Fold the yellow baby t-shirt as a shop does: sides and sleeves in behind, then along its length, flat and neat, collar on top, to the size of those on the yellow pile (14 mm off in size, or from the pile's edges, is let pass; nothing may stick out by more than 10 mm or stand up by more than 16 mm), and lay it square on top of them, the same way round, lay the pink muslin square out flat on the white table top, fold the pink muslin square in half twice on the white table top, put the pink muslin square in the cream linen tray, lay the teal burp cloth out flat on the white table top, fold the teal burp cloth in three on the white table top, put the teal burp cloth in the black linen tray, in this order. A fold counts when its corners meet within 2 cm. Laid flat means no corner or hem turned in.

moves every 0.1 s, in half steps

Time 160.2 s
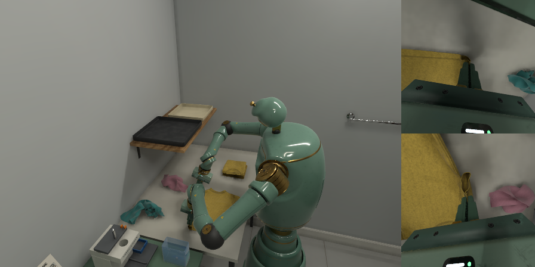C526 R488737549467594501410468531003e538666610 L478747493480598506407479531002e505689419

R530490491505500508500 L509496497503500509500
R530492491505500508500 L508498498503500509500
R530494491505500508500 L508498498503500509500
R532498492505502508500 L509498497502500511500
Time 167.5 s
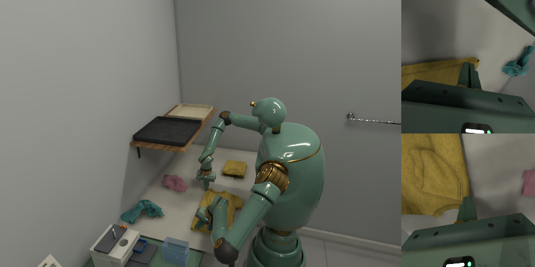C526 R501748560499600499405499531000e535648606 L487752491447583516421444526002e517696409

R498514499
R498512499
R498510499
R498508499
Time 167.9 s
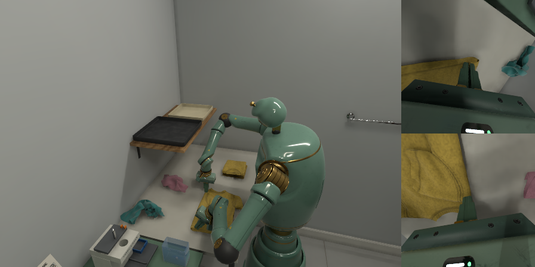C526 R501750560499600499405499531000e535651606 L487752491447583516421444526002e517696409

hold
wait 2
R500500500
R502504501
R502506501
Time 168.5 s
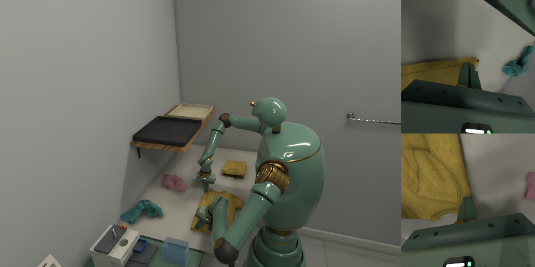C526 R501751560499600499405499531000e535652606 L487752491447583516421444526002e517696409

R500506500
R500506500
R503506499
R503506499
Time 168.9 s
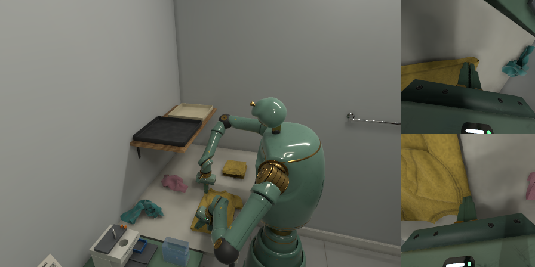C526 R501753560499600499405499531000e534653606 L487752491447583516421444526002e517696409

R500508500
R500508500
R500506500
R502506501
hold
R500500500
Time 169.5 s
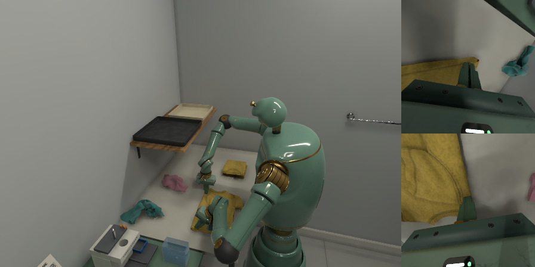C526 R501754560499600499405499531000e534654606 L487752491446583516421444526002e517696409

hold
hold
hold
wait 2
R502500501
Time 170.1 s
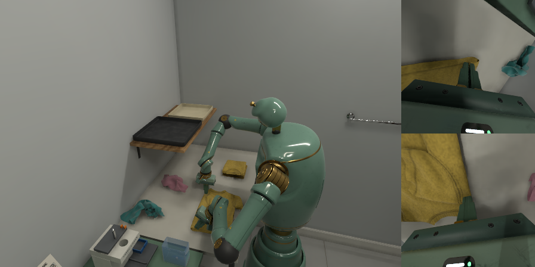C526 R501753560499600499405499531000e534653605 L487752491447583516421444526002e517696409

R502494501
R503488502
R504480500
R504476500
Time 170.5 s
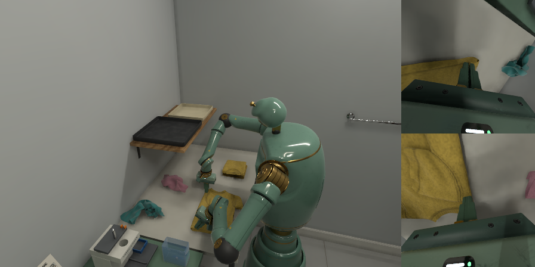C526 R501750560499600499405499531000e535652606 L487752491447583516421444526002e517696409

R504474500
R506474502501498498500
R506474502
R506476499
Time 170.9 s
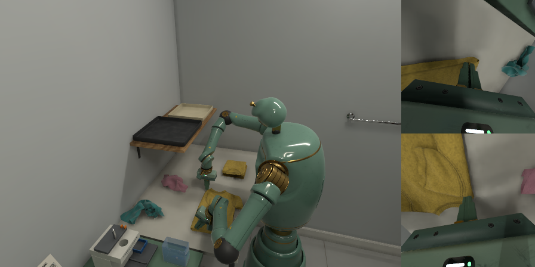C526 R502745560499600500405499530000e536648608 L487752491447583516421444526002e517696409

R506480499
R503486499
R502492501498500499500
hold
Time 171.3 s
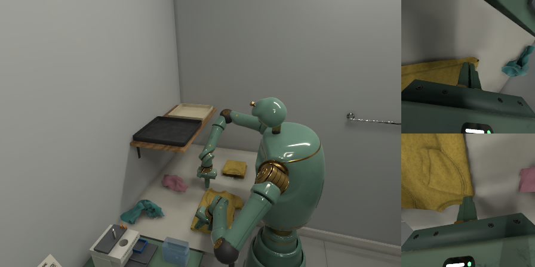C526 R503743560499600499405500530000e536646608 L487752491447583516421444526002e517696409

hold
hold
L500498500500500500515
L497498501500500500508
L494498501
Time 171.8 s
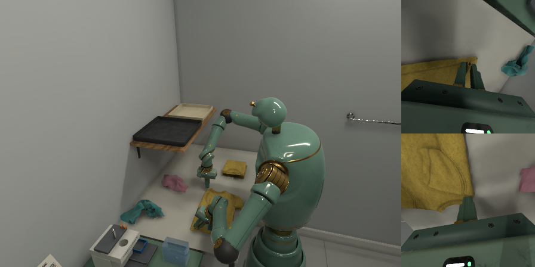C526 R503743560500600499405500530000e537646609 L487752491447583516421444526010e517696409

L494498501500500500506
L496496502
L500496500
L503494499
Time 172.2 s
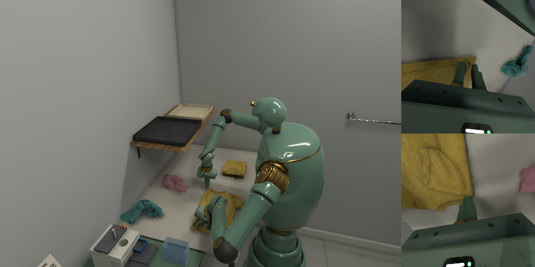C526 R503743560500600499405500530000e537646609 L486751491447583516421444527016e516696409

L508492498
L512490496
L516488494
L518486495
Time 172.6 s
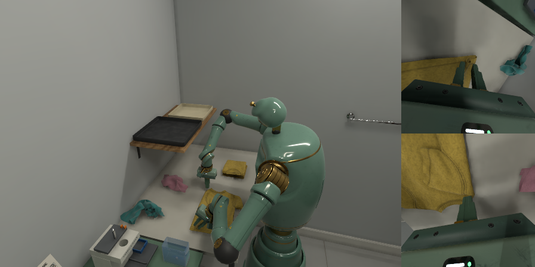C526 R503743560500600499405500530000e537646609 L487750491447583516421444526016e517695408

L517486496
L514484497
L509484497
L507484497498500496500
